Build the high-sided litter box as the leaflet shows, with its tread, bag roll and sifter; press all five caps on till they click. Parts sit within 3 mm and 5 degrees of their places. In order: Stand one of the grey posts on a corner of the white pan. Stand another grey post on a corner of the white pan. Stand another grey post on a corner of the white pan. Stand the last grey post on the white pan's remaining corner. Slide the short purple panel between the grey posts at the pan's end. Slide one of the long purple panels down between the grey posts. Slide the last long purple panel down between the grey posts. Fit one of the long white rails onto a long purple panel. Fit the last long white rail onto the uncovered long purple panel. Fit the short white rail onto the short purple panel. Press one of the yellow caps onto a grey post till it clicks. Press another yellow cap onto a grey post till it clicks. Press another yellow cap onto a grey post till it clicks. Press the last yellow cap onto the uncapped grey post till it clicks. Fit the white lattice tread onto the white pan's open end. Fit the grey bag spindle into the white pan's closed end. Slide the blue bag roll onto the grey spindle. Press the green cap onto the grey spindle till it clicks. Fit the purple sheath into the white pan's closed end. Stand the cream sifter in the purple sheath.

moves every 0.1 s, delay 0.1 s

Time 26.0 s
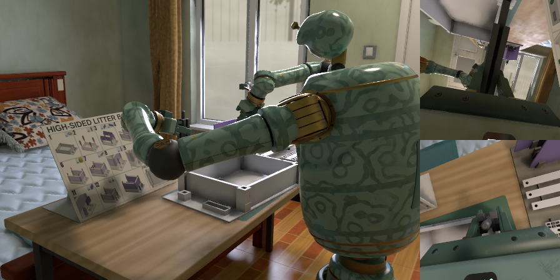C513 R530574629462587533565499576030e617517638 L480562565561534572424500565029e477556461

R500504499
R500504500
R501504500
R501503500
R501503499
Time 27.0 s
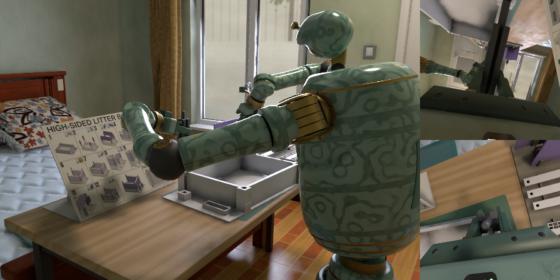C513 R530576629463587533565499576030e617518638 L480563565561534572424500565029e477556461

hold
R501500500500500500526
hold
hold
hold
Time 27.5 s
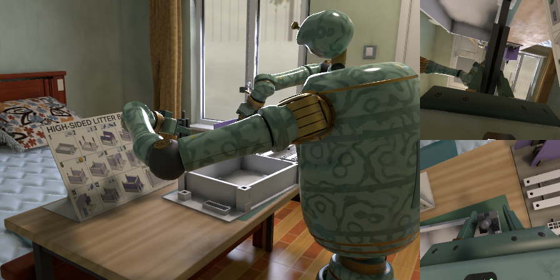C513 R530576629462586533565499576056e617518638 L480562565561534572424500565029e477556461

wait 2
R505490495
R510479491500500500503
R515468487500499500500
R517463484500498500503
R516465485500496499500
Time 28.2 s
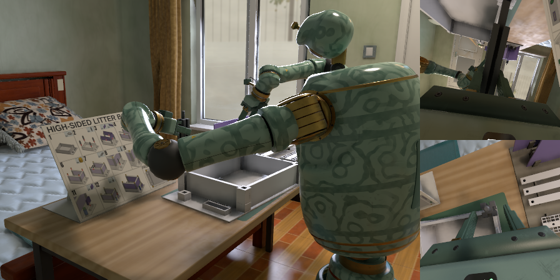C513 R533568625462586533565500576059e620514637 L480562565561534572424500565029e477556461

R513472486499492498500
R509481487499488498500
R507488488499485498500
R506491488499483498500
R507491488499483497500
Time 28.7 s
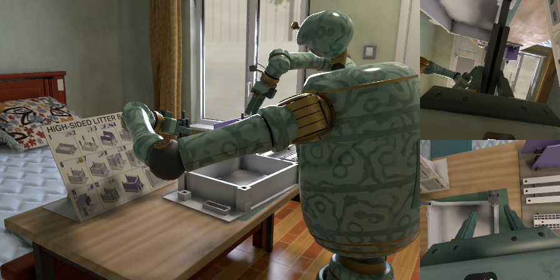C513 R540555617458588524547499588060e628509636 L480563565561534572424500565029e477556461

R507491488499483497500
R507491488499483498500
R506492489499484498500
R506493491499486498500
R505495493499490498500
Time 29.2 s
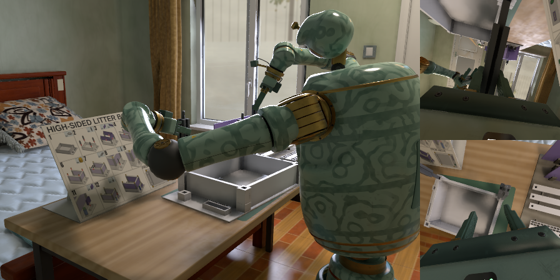C513 R543551612457590510520499598060e632509636 L480562565561534572424500565029e477556461

R504496494499493499500
hold
R501499499500499500500
hold
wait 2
L501500501499501500500
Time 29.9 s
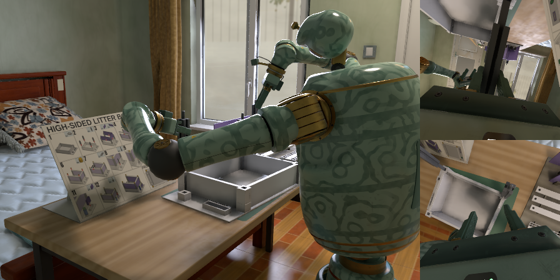C513 R545549609458591504509500600060e634509636 L480562565561534572424500565029e477556461

L501501501499502501500
L501501501
L501501501
L501502500
L501504499
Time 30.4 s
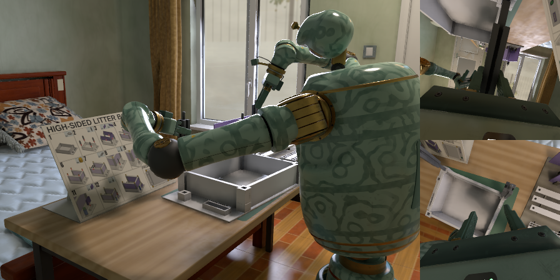C513 R545549609458591504509500600060e634509636 L480563566562535570425500566029e477556463

L500505499
L500505500
L501505500
L500505499
L500505499
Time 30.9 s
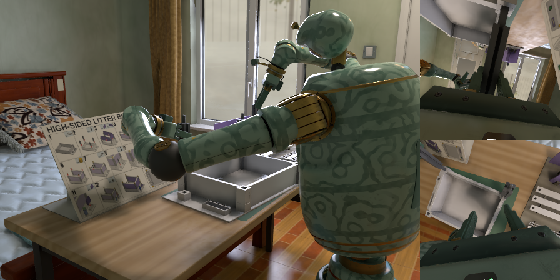C513 R545549609458591504509500600060e634509636 L481567566562535570425500566029e477558462

L501505499
L501505500
L501505500
L501505500
L501505500
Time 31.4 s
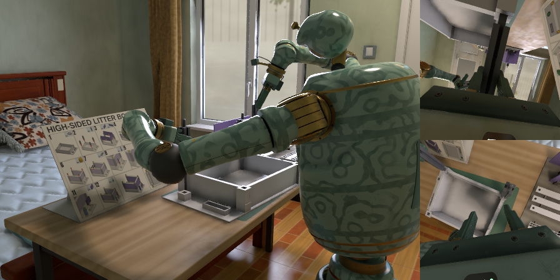C513 R545549609458591504509500600060e634509636 L481569566562535570425500566029e478559462

L501505500e503508502
L501505500e503510502
L500505500e503508502
L500505500e502505501
L501505500
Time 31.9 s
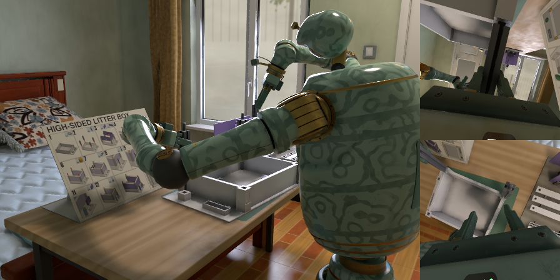C513 R545549609458591504509500600060e634509636 L480573566562535570425500566029e479562463

L501506500
L501506499
hold
L501499500
hold
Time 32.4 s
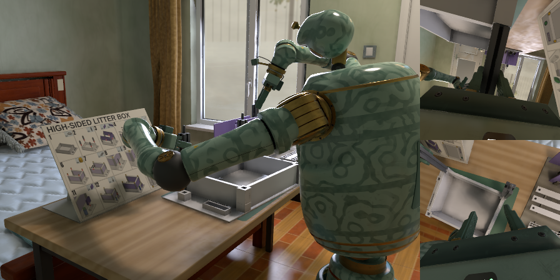C513 R545549609458591504509499600060e634509636 L480575566562534571425500566029e479564463

hold
hold
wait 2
L501499500500500500527
hold
hold
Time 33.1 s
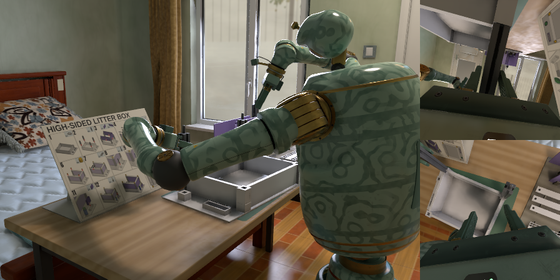C513 R545549609458591504509500600060e634509636 L481575566562535570425500566053e479563463

L500500500
hold
hold
R501499500499503500500 L494495491
R501497500499507499500 L487491482501500500503
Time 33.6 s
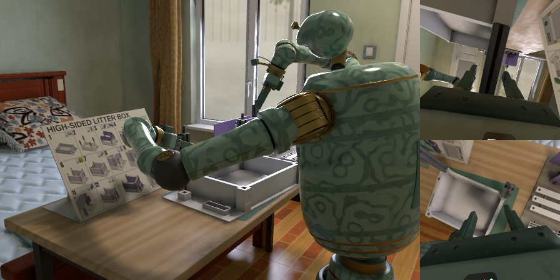C513 R545549609458591504509500600060e634509636 L480575566562535570425500566056e479563463

R500495498498510498500 L482486477501501501500
R500495497497512498500 L480484476500503504500
R500495498497513498500 L487485480500506508500e498493499
R500495498497513498500 L496488486500508511500
R500495498497513498500 L502490489500510513500
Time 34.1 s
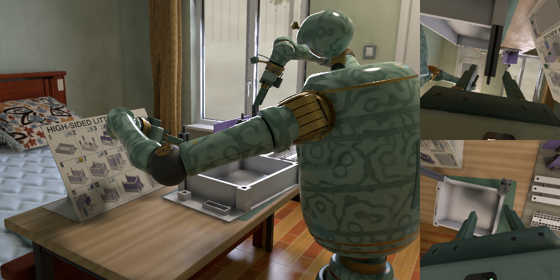C513 R545547609462592508527503596060e631507635 L472568555563538568428495569059e478559459

R500495499497512498500 L504490490500511514500
R500495499497513498500 L505490491501511514500
R500496498497513498500 L505491491501511515500
R500496498497513498500 L505491491500511515500
R500495499497513498500 L505490492500511515500
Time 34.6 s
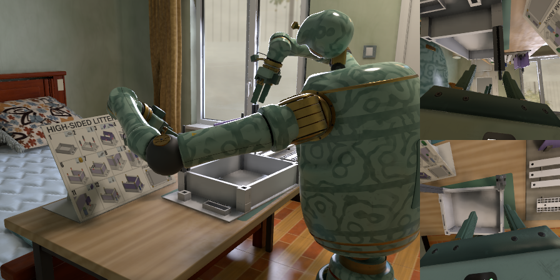C513 R544544608468594511553508585060e626503634 L474562549562556555449475583059e476553460

R500495499497512498500 L504489492500510514500
R500495498497513498500 L504489491501510514500
R501495498497513498500 L504491491501511514500
R500495498497513498500 L504491491500511515500
R500496498497513498500 L504490491500510515500
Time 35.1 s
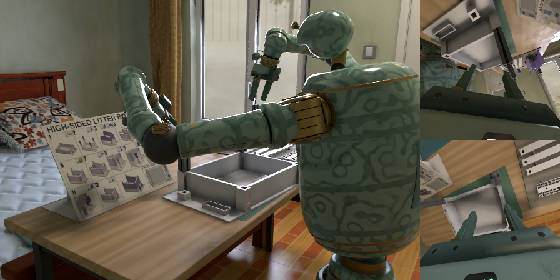C513 R544542607475596513573510568060e623500632 L476557544554572544475464590059e475547460

R500496497497513498500 L503490491500510514500
R500495497497513498500 L503489492501511514500
R501495498497512498500 L504489494501511514500
R500495498497513498500 L504488495500511515500
R500495498497513498500 L504488495500511515500
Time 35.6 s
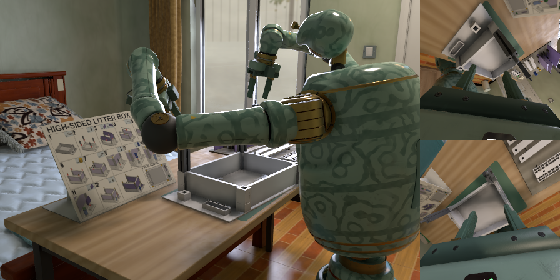C513 R544540606482598512586510550060e619498631 L477552540542583536502459591059e474541460

R500495498497513498500 L503489495500510515500
R500495498497513498500 L503489495501510514500
R500495497497513498500 L503488496501511514500
R500495497498512498500 L502488497500511514500
R500495498497513498500 L502489497500511515500
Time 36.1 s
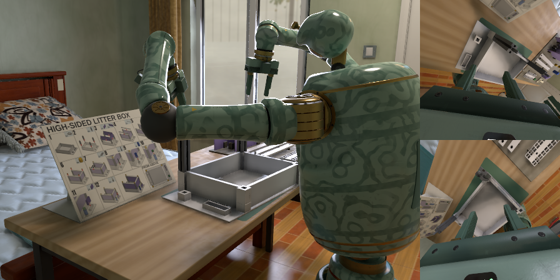C513 R543537605489599510597508524060e615496629 L479545538521593530534464587059e474535461

R500495498497513498500 L503489496501510515500
R500495497497513498500 L503488496501510514500
R500495496497513499500 L503487496500511514500e501485498
R500496497497513499500 L503487497500511514500e502483496
R501496497497512498500 L503487498501510515500e502484495
